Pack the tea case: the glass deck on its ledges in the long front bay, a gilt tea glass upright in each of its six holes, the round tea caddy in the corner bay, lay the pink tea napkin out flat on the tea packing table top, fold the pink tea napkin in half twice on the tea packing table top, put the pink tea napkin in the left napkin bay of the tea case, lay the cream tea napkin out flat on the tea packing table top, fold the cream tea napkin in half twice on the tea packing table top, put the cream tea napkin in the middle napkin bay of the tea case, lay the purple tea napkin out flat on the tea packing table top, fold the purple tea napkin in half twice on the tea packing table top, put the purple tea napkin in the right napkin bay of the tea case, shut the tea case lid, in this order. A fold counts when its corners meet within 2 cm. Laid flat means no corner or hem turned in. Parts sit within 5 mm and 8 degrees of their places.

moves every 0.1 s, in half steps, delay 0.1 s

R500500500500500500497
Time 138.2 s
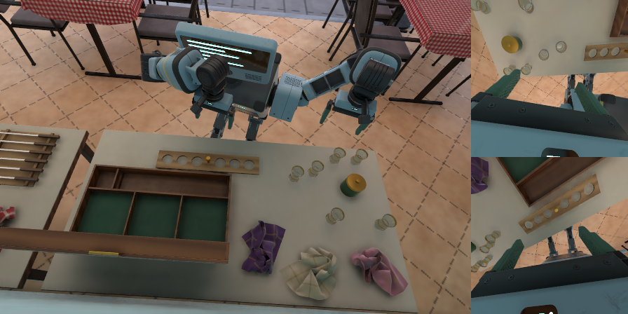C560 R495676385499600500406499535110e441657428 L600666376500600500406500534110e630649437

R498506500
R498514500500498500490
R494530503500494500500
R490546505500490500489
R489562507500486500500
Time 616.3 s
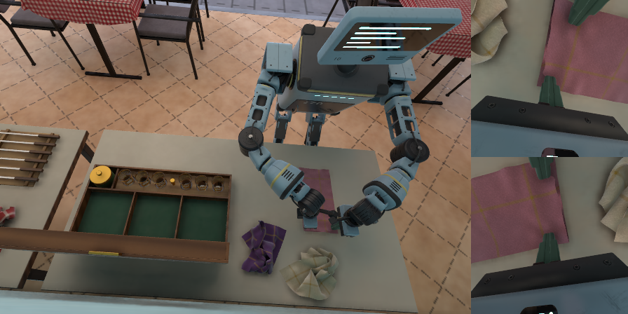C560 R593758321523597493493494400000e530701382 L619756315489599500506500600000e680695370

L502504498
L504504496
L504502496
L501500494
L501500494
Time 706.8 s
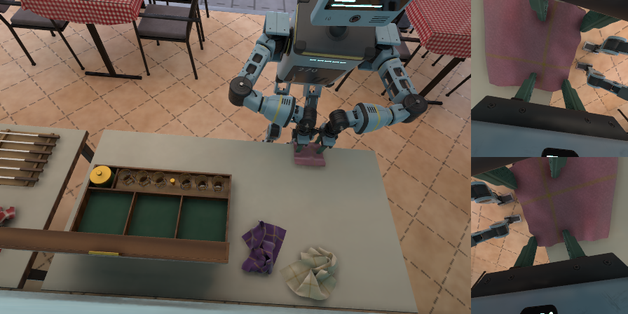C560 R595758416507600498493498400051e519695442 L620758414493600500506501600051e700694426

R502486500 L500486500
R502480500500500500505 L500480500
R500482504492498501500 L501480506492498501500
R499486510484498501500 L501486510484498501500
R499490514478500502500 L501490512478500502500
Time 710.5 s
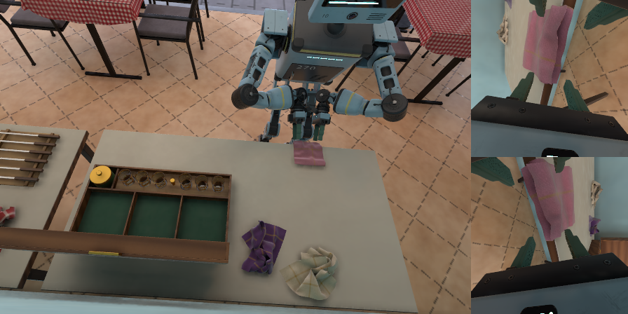C560 R595758426502553415497415447059e525705447 L622756424488554417503584554060e687696431

R508498473 L510500473 B486494501
R508500473e507488493 L508500473 B486494501
R510502473500502500500 L508498473e516484499 B487494501
R508500475 L508498473e514484499 B488494501
R506500477 L506500477e514490501 B489495500
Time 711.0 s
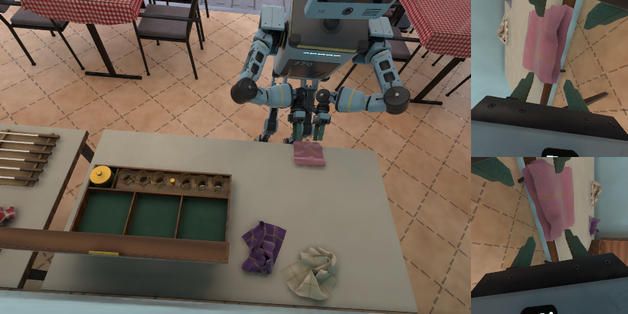C560 R595757426502553415497415447059e524703452 L622756424488554416503584554060e690692439

R506500479 L506502481e512492501 B490496500
R507500485 L507500483 B493497501
R503500490 L505500488 B495497501
R501500492
hold
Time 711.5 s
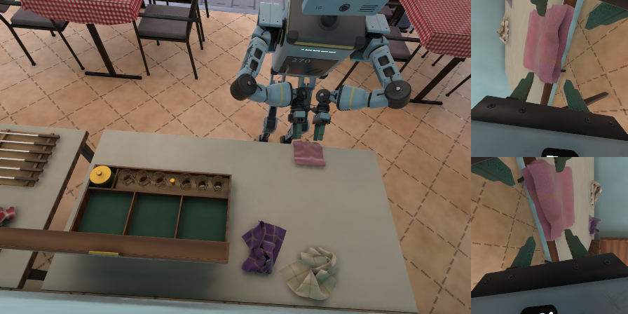C560 R595757426502553415497415447059e523702456 L622756424489554417503584554060e691691443

hold
hold
L500500500
hold
hold
R500500500498500500500 L500500500498500500500
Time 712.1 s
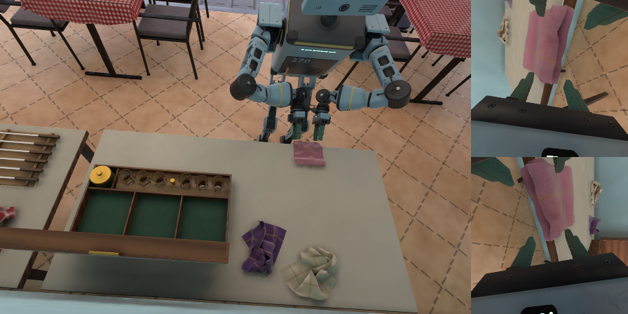C560 R595757425502553415497415447059e523702455 L622756424488554417503584554060e691691443

R500500502494500501500 L500502500494500501503
R500502502488500501500 L498502502488500501500
R500502502482500502503 L498502504482500502497
R498502504478500500500 L500502502478500502500
R501502506474500500496 L502504504474500502500
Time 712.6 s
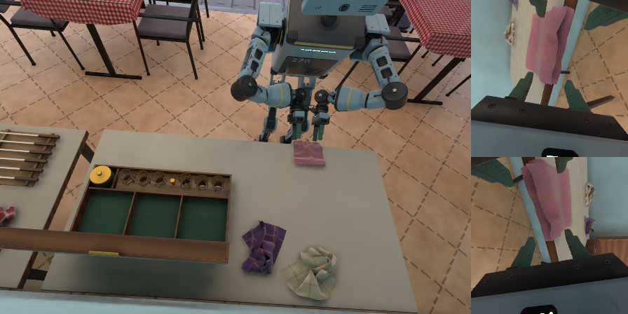C560 R595758426502543410497410457062e526706456 L621757425488544411502590544058e687695443

R500500504474500502500 L500504504472500502500e482536504
R498500502474500502500e514528505 L500504504474500502500e493548509
R498502504474500502500e505540514 L502504504474500502500e499552512
R499502506474500502500e502546518 L502504504474500502497e501550514
R499502506474500500500e500544520 L500504502474500502507e501550516
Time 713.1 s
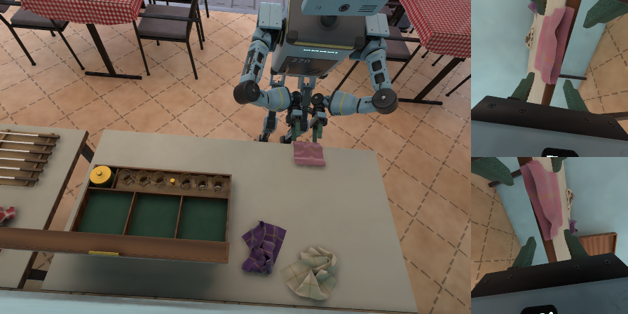C560 R595758427501520402498402480056e528715458 L622758426487521403500598521057e685707445

R498502504472500500496e500544520 L500506502474500500500e502550518
R498502500472500502500e500540520 L500504500472500500500e502546518
R500504498474500502500e500538522 L498504500474500502496e500542518
R500506496474500502500e500538522 L498504498474500502500e502540518
R500506496474500502496e500538524 L498504496474500502500e502540520
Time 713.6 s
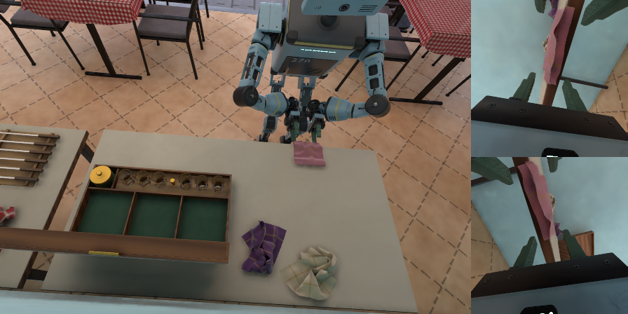C560 R595758427501495400499400505052e529726464 L622759426487496401499600496051e685720450

R500504498474500502500e500536524 L500504496474500502500e504538520
R500502496474500502500e502532524 L502504496474500502496e504536522
R499504492474500502500e504530522 L501506494474500500500e502536522
R499504488474498500500e504528522 L499504490474502500500e502532520
R499502488476498500500e504528522 L499502488476502502500e502530520
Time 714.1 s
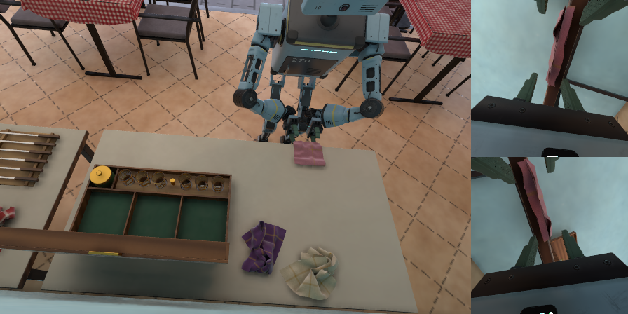C560 R594759426501473404501404527048e529734469 L622760425488474404498596474047e686728455

R499498488480500502503e502524520 L499500488480500502500e504526520
R499498490486500501500e501518516 L499500490486500501500e503520516
R497500494492500501495e501510510 L501500494492500501500e505512510
Re501506506 L502500498496500500500e503506506
L500500500
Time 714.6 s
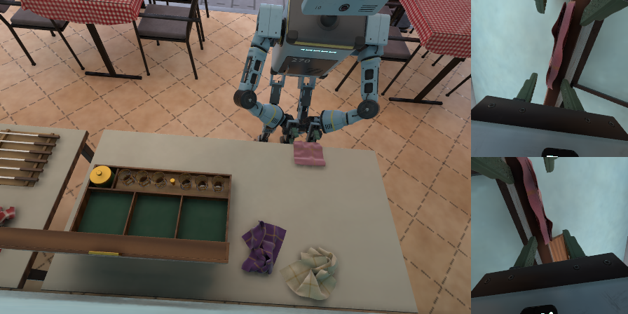C560 R594759423502457410501410543046e530739474 L622760422488458410497591458047e687734459

hold
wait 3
R500500498
R500498498e497508508 L500498500e508506505
R500496496e493510513 L500494498e515508509
R500496496e493508511 L502494496e515506507
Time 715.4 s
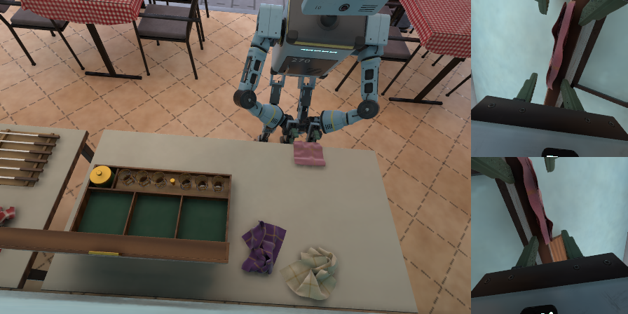C560 R594759423502457410502410543046e529740476 L621760422488458410497591458047e688735460

R500494496e493506509 L502492498e512504505
R500490496502500500500e493504507 L502490498502500500500e514502505
R502486496e491502507 L502488496502500500500e514500505
R502482496500500500500e491502507 L500486496502500500503e514500503
R501480494502500500500 L500482496502500500500e514500503
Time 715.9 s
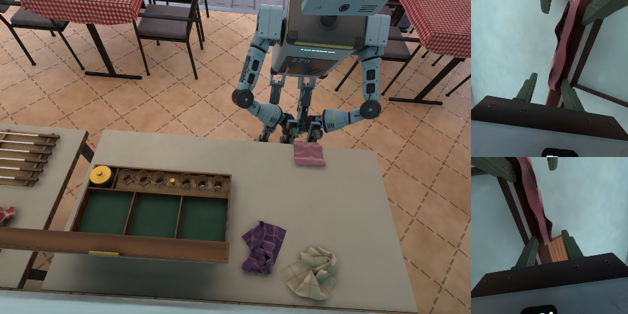C560 R594759422502460408502408540048e526742478 L622758422487461409497592461048e692737462

R501478494504500500503 L499478494502500500497e514498503
R501484494506500499500 L499482492506500499500e516498503
R499488492508500499495 L499484492510500499496e518498502
R499488492508500499500 L499488494510500499500e516500505
R501488494508500499496 L499488494508500499500e514500505
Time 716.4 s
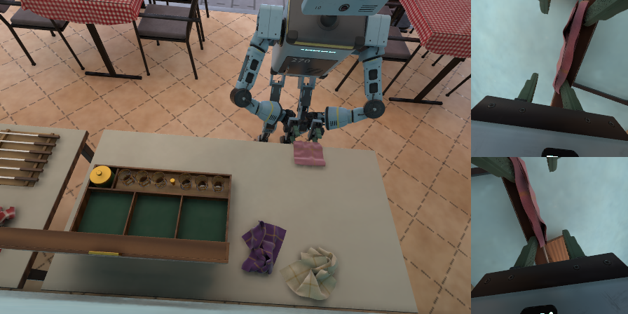C560 R594755422501467405501405533045e523740478 L622754421487468406498595468044e697736463

R501494494506500499500 L499492494506500499500
R500498496 L500496496504500500500
R500498496500498500500
hold
hold
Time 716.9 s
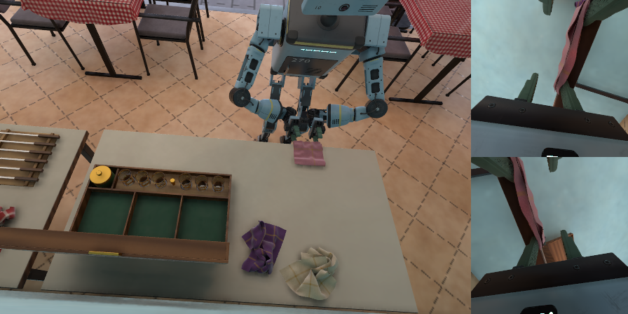C560 R594754421502472404501404528044e522740477 L622753420487473404498596473044e698736464

R500500496502500500495 L500500496500500500495
R500502496504500500490 L500502496502500500490
R500504496504500500500 L500506498506500499500
R498508498504500500496 L500506498506500499495
R498508496506500499500 L500506498506500499500
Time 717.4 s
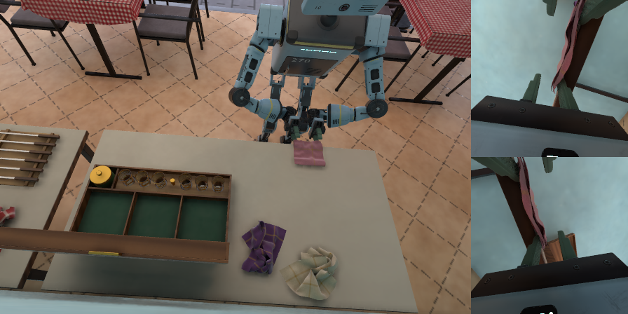C560 R594754421501475403501403525030e522739477 L622754420487476404498597476029e699736464

R500506498506500499495 L500506498506500499495
R500508496506500499500 L500506498506500499500
R500506498506500499495 L500506498504500500495
R500506498506500499500 L500506498506500499500
R502504498506500499496 L500506498506500499495
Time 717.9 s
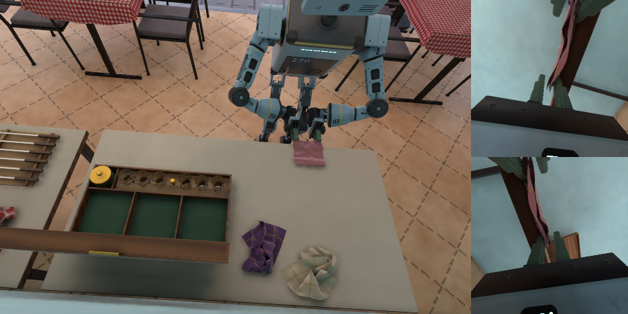C560 R594756420501480402500402520019e521739478 L622755419488481403499598481019e699736464

R502506498506500499500 L500504498506500499500
R500506498506500499495 L502504498506500499495
R498504498506500499500 L500504498506500499496
R498504500506500501496 L500504500504500500497
R500506498506500499500 L498506500504500500500
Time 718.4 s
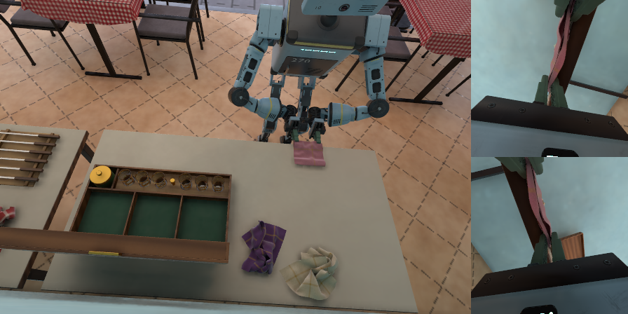C560 R594757420501485401500401515010e521739478 L622756419487486402499599486008e700736464

R502506498506500499500 L500506500506500499495
R502506500506500499500 L500504500506500501495
R500504500504500500500 L500506498506500499500
R500502500502500500500
hold
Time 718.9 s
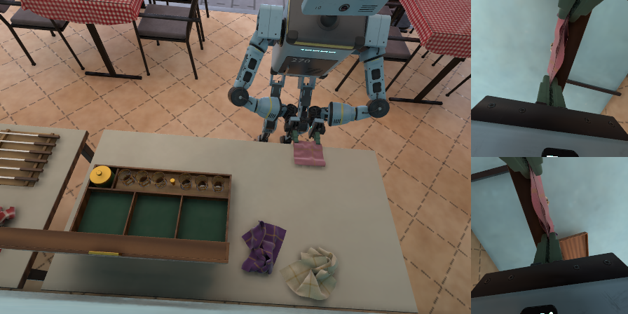C560 R594758420501490401500401510003e521739478 L621758419488491401499600491003e700736464

hold
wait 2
R500496500502500500500 L500494500502500500500
R500488498506500499500 L500488500506500501500
R500478498510500499500e491484489 L500478498510500501500e509484489
R500470498514500499500 L499470494514500499500e511476485
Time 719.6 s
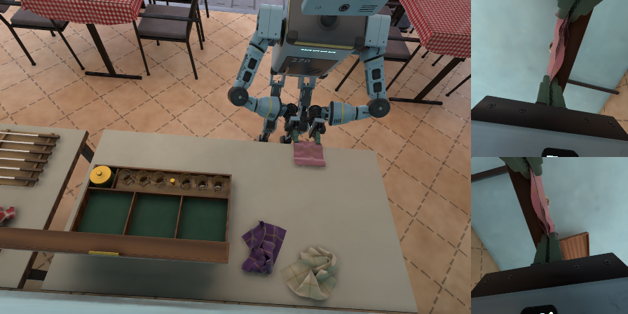C560 R594757420501493400500400507003e520738477 L621756419487494401499600494003e701734463

R497466492518500498500 L501466490520500498500e513474485
R497466486522500498500 L501466486524500498500
R499468484524500498500 L499466484524500498500
R499468484526500498500 L499468484524500498500
R499466484526500500500 L499470484526500498500
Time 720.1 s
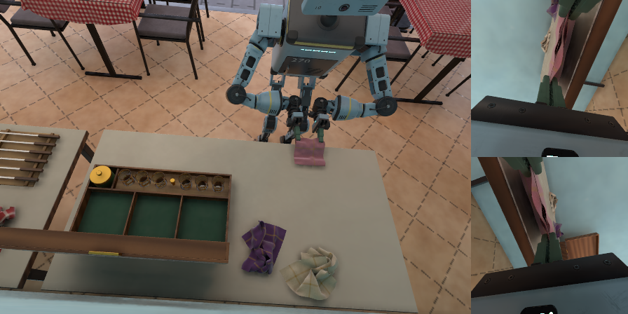C560 R594749417501510401498401490003e517733474 L621748416487512402500599512003e704729460

R499466484526500500500 L498468482526500498500
R501468484524500498500 L498468482524500500500
R501470484524500498500e500468478 L497466484524500500500e498464480
R501468484526500498500 L499466484526500498500
R499466486526500498500 L499466484526500498500
